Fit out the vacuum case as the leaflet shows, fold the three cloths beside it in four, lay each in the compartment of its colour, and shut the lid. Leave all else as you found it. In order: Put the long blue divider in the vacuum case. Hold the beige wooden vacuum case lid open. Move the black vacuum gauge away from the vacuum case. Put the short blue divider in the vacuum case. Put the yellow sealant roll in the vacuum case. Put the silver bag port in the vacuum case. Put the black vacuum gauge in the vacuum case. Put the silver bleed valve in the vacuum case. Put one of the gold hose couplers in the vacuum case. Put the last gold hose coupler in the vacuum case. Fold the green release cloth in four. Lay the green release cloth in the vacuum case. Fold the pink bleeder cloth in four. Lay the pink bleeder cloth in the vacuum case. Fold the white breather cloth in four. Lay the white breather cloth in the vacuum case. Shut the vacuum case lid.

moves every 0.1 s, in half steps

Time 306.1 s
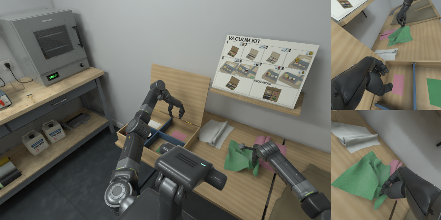C537 R605704402501600500537500593000t514539625i517552626m507545563r490543556l478542551e614659302 L505681473498599483400499503032t515477624i521430625m504430625r488430621l473428609e456653416

R488496440500488502500
R488496440500488500500
R488496440498488500500e516496450
R490494444498488502500e512494456
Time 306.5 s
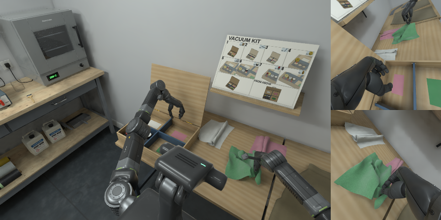C537 R602704390501600500528500596000t514539625i517552626m507545563r490543556l478542551e618659290 L505681473498599483400499503032t515477624i521430625m504430625r488430621l473428609e456653416

R494494466
hold
R498500498500500500500
hold
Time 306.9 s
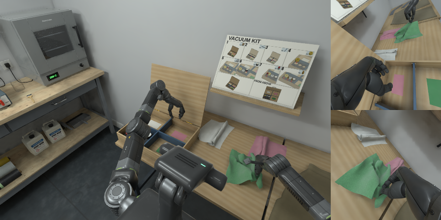C537 R601703386500600500525500597000t514539625i517552626m507545563r490543556l478542551e619659286 L505681473498599483400499503032t515477624i521430625m504430625r488430621l473428609e456653416

hold
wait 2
Lt500502501i500497501m500501499
R500498498 Lt500510502i499487502m500513491r500507497l500502499
Lt499523502i496475501m501522475r501525481l503518493
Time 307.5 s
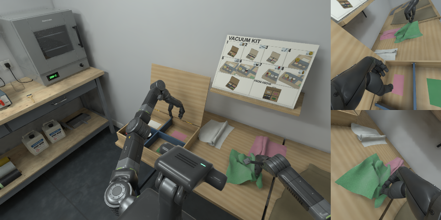C537 R601703386500600500525500597000t514539625i517552626m507545563r490543556l478542551e619659286 L505681473498599483400499503037t515482626i521422627m504438620r488434620l473429609e456653416

Lt500530499i495472499m502522461r502529464l507532475
Lt500526497i495477496m502514463r503521451l506530458
Lm501505475r502508467l503514461
Lm501501489l500501478
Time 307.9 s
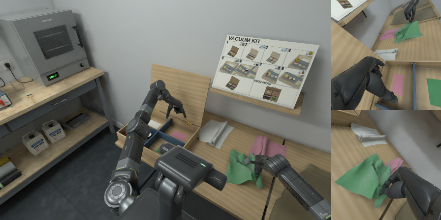C537 R601703386500600500525500597000t514539625i517552626m507545563r490543556l478542551e619659286 L505681473498599483400499503070t515511623i515395624m506457578r490461571l479462566e456653416

Lm500500495l500499490
Lm500500497r500499496
L502498494t500493501i500509502l500500497
L514500478502498500500t500487502i500514502m500500499
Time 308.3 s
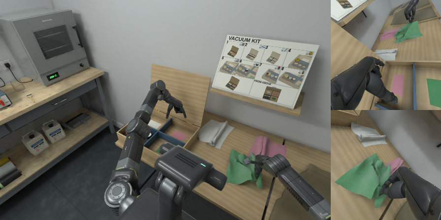C537 R601704386500600500525500597000t514539625i517552626m507545563r490543556l478542551e619659286 L506681472498599483400499502066t515509624i515399625m506457574r490460567l479461560e456653416

L528502462502496500500t500484501i500517501
L532504452502496500500t500487500i500512500
L542502444504494500500t500490500i500511500
L554504430506494500500t500489500i500513500
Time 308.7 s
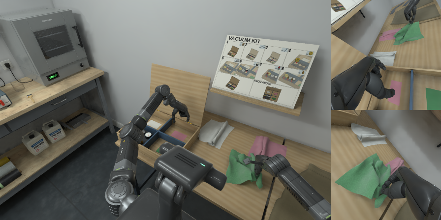C537 R601703386500600500525500597000t514539625i517552626m507545563r490543556l478542551e619659286 L514683462498599486400498499041t515492624i515416625m506457574r490460566l479461560e446662416

L564506420506492498500t500486500i500512500
L568506414504492498500i500505500e482524498
L566506414504492500500t500502500i500501500
L564506416504492500500t500494499i501511498m500500499r500500499l500500499
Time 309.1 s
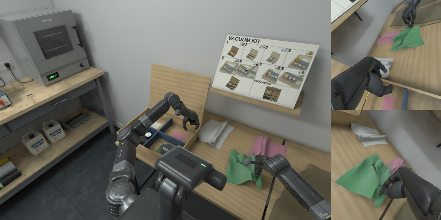C537 R601704386500600500525500597000t514539625i517552626m507545563r490543556l478542551e619659286 L527684445499599490400498493028t515483625i515424625m506457574r490460566l479461560e442667416

L566506416506492498500t500501500i500502500m500499500l500501500
L566506416506492498500t500496500i500501500m500500501l500501500
L566506416506492500500t501488498i501509498m500500499r500500499l500500499
L566508416506492500500t500498500i500499500m500500501r500500501l500499500
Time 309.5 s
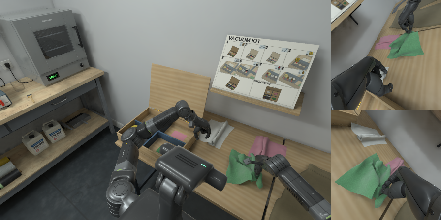C537 R601703386500600500525500597000t514539625i517552626m507545563r490543556l478542551e619659286 L541686428500600494401499487016t515475624i516433624m506457574r490460565l479461559e446669416

L564512420504494500500t500501500r500500501e542500500
L556520432504494500500m500500501
L550528442504494500500
L548534446502496500500
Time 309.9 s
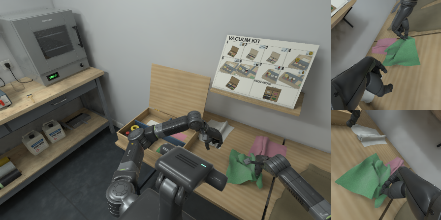C537 R601704386500600500525500597000t514539625i517552626m507545563r490543556l478542551e619659286 L553692414499600497402499482023t515479624i515427625m506456575r490460566l479461560e455670416

L548534446502496500500
L548534446502496500500
L548534446504494500500
L548534446
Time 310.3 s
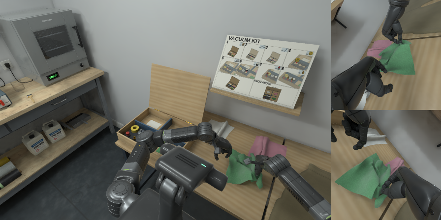C537 R601704386500600500525500597000t514539625i517552626m507545563r490543556l478542551e619659286 L564699403499600499402499479023t515479624i515427625m506456574r490460566l479461560e465674414

L548534444502496500500
L548534446504494500500e552510484
L544534452
L534534464
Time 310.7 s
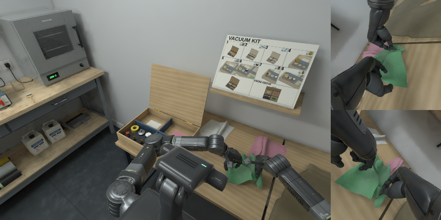C537 R601704386500600500525500597000t514539625i517552626m507545563r490543556l478542551e619659286 L573707393499600501403499476023t515479624i515427625m506456574r490460566l479461560e475676410

L524536472
L520536478
L518530482
L508514490
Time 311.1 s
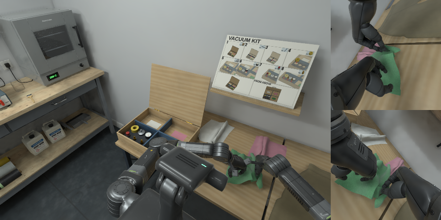C537 R601704386500600500525500597000t514539625i517552626m507545563r490543556l478542551e619659286 L578714388499600501403499476023t515479624i515427625m506456574r490460566l479461560e480680407

hold
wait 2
L498498500
hold
L498498500
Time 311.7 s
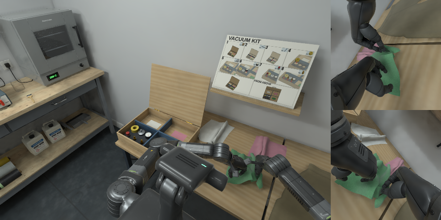C537 R601704386500600500525500597000t514539625i517552626m507545563r490543556l478542551e619659286 L578714388499600501403499476023t515479624i515427625m506456574r490460566l479461560e481680407

L498498502
hold
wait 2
L498500498
L498504498
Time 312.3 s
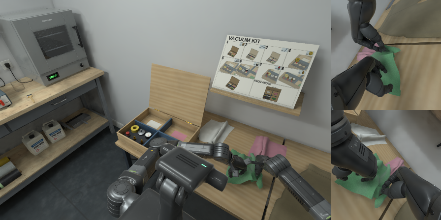C537 R601704386500600500525500597000t514539625i517552626m507545563r490543556l478542551e619659286 L578714389499600501403499476023t515479624i515427625m506456574r490460566l479461560e481681407

L498508498
L496510500
L496510500
L498510500
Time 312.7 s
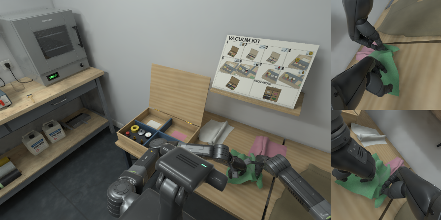C537 R601704386500600500525500597000t514539625i517552626m507545563r490543556l478542551e619659286 L578716388499600501403499476023t515479624i515427625m506456574r490460566l479461560e480682407

L498510498
L498510498
L498508500
L498508500
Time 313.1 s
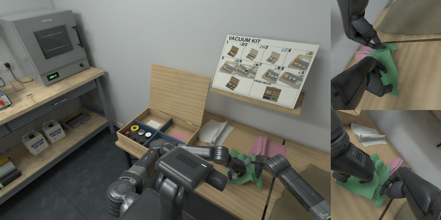C537 R601704386500600500525500597000t514539625i517552626m507545563r490543556l478542551e619659286 L578719388499600501403499476023t515479624i515427625m506456574r490460566l479461560e480683407

L498508500
L498506500
L498504498
L498504498
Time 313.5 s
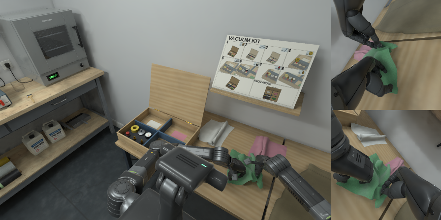C537 R601704386500600500525500597000t514539625i517552626m507545563r490543556l478542551e619659286 L578721388499600501403499476023t515479624i515427625m506456574r490460566l479461560e480684406

L498506498
L498506500
L496506500
L498498500
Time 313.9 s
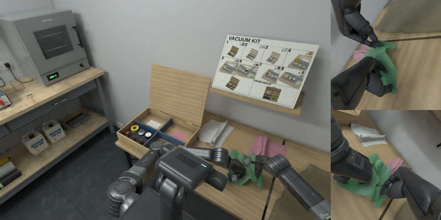C537 R601703386500600500525500597000t514539625i517552626m507545563r490543556l478542551e619659286 L578722388499600501403499476023t515480624i515427625m506456574r490460566l479461560e480685406

hold
L498498500
hold
Li499499500
Li499499501
Lt500497500i499501500
L496500500t500495500i500504500
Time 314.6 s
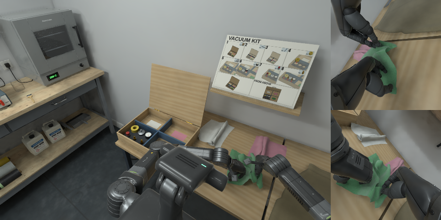C537 R601704386500600500525500597000t514539625i517552626m507545563r490543556l478542551e619659286 L578722388499600501403499476023t515479624i515427626m506457574r490460566l479461560e480685406

Li500506500
L498502500t500496500
L498504500t500496500i500505500
Li501506500
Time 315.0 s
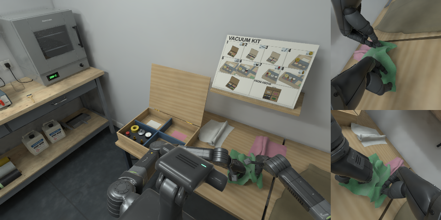C537 R601704386500600500525500597000t514539625i517552626m507545563r490543556l478542551e619659286 L578722388500600501403500476015t515474624i515431626m506457574r490460566l479461560e480685406

Lt500496500i501506500
Lt500496500i501507500
Lt500496500i501507499
Lt500496500i501507499
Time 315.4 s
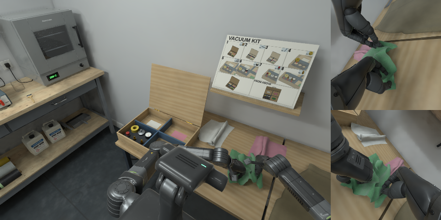C537 R601704386500600500525500597000t514539625i517552626m507545563r490543556l478542551e619659286 L579722388500600501403500476008t515469624i516436626m506457574r490460566l479461560e480685406

Lt500497500i501507499
Lt500496500
Lt500496500i500504500
Lt500496500i500503500
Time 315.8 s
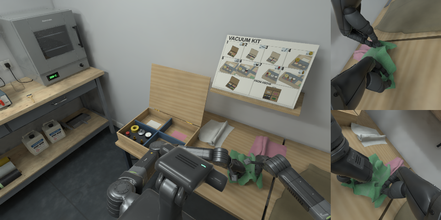C537 R601704386500600500525500597000t514539625i517552626m507545563r490543556l478542551e619659286 L578722388499600501403499476002t515466624i516443625m506457574r490460566l479461560e480685406

Lt500495500i500503501
Lt500495500i500504500
Lt500495500i500505500
L496504500t500495500i501506499
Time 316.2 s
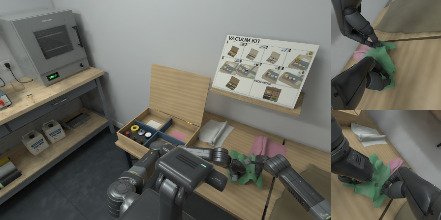C537 R601704386500600500525500597000t514539625i517552626m507545563r490543556l478542551e619659286 L578722388499600501403500476000t515462625i516447626m506457574r490460566l479461560e480685406

Lt500494500
Li501506498
Lt501485494i502515494m500500499r500500498l500500499
L496504500t503472487i505528487m500500497r500500497l500500497
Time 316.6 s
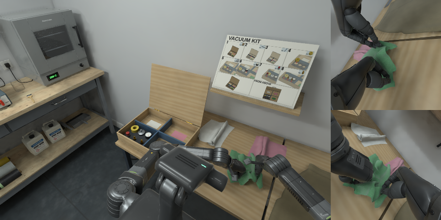C537 R601704386500600500525500597000t514539625i517552626m507545563r490543556l478542551e619659286 L578722388499600501403499476000t515461626i516448626m506457574r490460566l478461559e480685406

Lt505462479i508537478l501500497
Lt505460479m500500497r500500497
Lm500500497r500500497l501499498
Lm500500497l500500498
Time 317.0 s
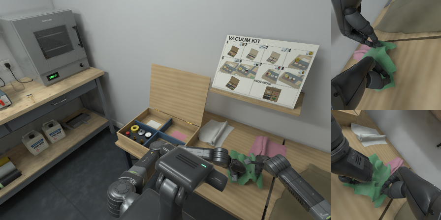C537 R601704386500600500525500597000t514539625i517552626m507545563r490543556l478542551e619659286 L578722388499600501403499476000t515461625i517449626m506456570r491460562l479460556e480685406

Lt505461480m500500497r500500497l500500498
Lm500500497r500500497l500500498
Lm500500497l500499498
Lm500500497r499499497l500499498
Lm500500497l500499498
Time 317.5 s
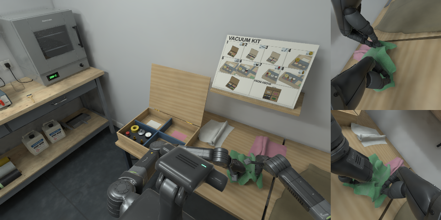C537 R601704386500600500525500597000t514539625i517552626m507545563r490543556l478542551e619659286 L578722388499600501403499476000t515461625i517449626m506456566r490460558l479459553e480685406

hold
Lm500499498r500499499
Ll500499499
Lm500499499r500498499
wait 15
R496496498 L494496502
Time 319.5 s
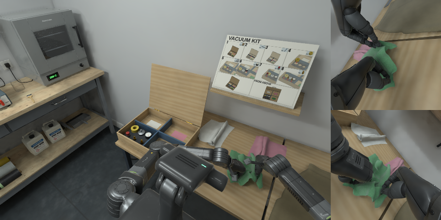C537 R601704386500600500525500597000t514539625i517552626m507545563r490543556l478542551e619659286 L578722388499600501403499476000t514461625i517449626m506455563r490457556l478458551e480685406

R496492498 L492486502
R496490496 L492478504
R494490496 L490474502t511470484i506527482
R488486494500494500500 L482464506t510477488i504517488
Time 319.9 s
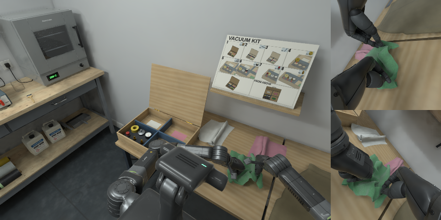C537 R601702385500600500525500597000t514539625i517552626m507545563r490543556l478542551e619658286 L577718389499600501403499476000t509445619i520466618m506454562r490457556l478458551e479683407

R484480492500488500500 L472450510t510478489
R482478490500484500500 L468442516t507511506i497484507m500501501
R482478490500484500500 L468442516t507511505m500502505r500501504l501502503
R482478490500484500500 L470442516m500502507r500502506l501502505
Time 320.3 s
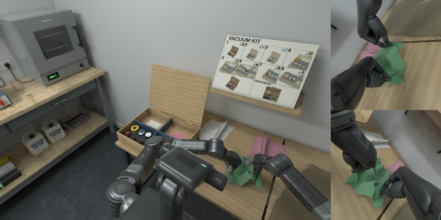C537 R598699383500600500516500599000t514539625i517552626m507545563r490543556l478542551e619657284 L571708392499600501403499476000t508451622i518459622m506455563r490458557l478458551e475679410

R480474490500484500500 L472442514m500502508r500502507l501502506
R480466492500490500500 L474444512m500501507r500501505l500501505
R480456494 L476442508m500500505r500500504
R478450496 L476442508l500501502e488466508
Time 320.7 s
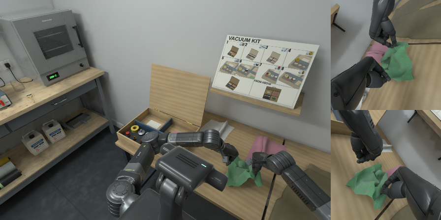C537 R594692382500600500508500600000t514539625i517552626m507545563r490543556l478542551e619655284 L566696394499600501403499476000t507452622i518458622m506457572r490460564l479461558e471673412

R478446496 L478442508m500500502e488464508
R478448496i508463478 L478442510500498500500
R480448496 L478444508m500500501
R478448496e494470508 L478444508
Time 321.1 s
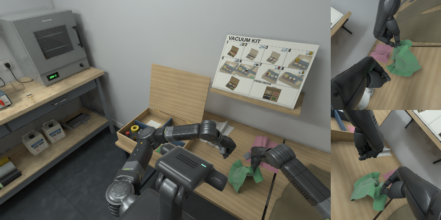C537 R590682381500600500508500600000t514539625i517552626m507545563r490543556l478542551e618650286 L562685396499600501403499475000t507451622i518458622m506456573r490459565l479461559e469666414

R478448496 L478442510
R478448494 L476442510
R480448494 L478442508r500500501l500500501
R480448494 L478442508
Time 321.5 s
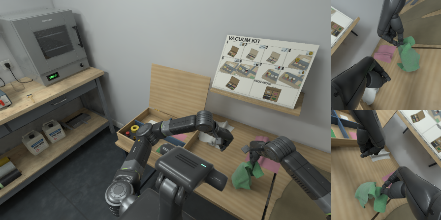C537 R586671380500600500508500600000t514539625i517552626m507545563r490543556l478542551e617644287 L558673399499600501403499476000t507451622i518458622m506456574r490459566l479461559e467660414

R482450496 L480444506
R488468496 L486464504
R494486498 L492486500
hold
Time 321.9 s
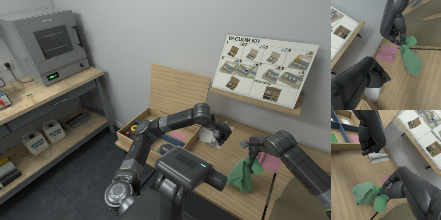C537 R584665380500600500509500600000t514539625i517552626m507545563r490543556l478542551e616641288 L555666400499600501403499476000t507451622i518458622m506456574r490459566l478461560e467657414

hold
hold
hold
hold
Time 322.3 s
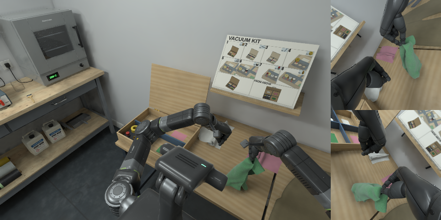C537 R584665380500600500508500600000t514539625i517552626m507545563r490543556l478542551e616641289 L555666400499600501403499475000t507451622i518458622m506456574r490459566l478461560e467656414

R496498500
hold
R496498500 L498498498
hold
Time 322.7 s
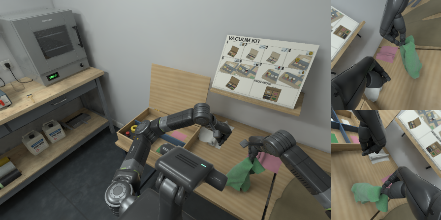C537 R583665380500600500508500600000t514539625i517552626m507545563r490543556l478542551e616641289 L555666400499600501403499475000t507451622i518458622m506456574r490459566l478461560e467656414

hold
hold
R498498498
hold
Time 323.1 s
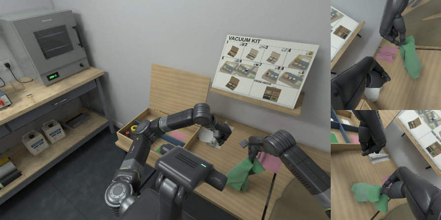C537 R583665380500600500508500600000t514539625i517552626m507545563r490543556l478542551e616641289 L555666399499600501403499476000t507451622i518458622m506456574r490459566l478461560e467656414

hold
hold
hold
hold
